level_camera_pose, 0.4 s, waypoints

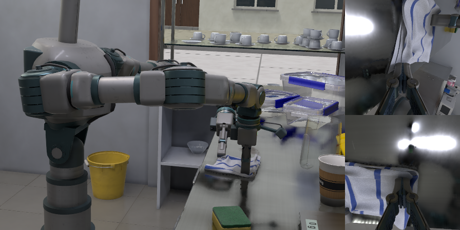R 222 483 1368, 1 100 8, -18 9 -98, 0. L 168 482 1513, -14 61 -78, -11 -79 -61, 0. Base. Camera 501, 1 24 97, 100 -3 0
R556621592501600508482509402000 L542621628486561422489421439000 B500500500

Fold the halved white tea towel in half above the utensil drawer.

R556621592501600507482507402000 L542621629486563423489422438000
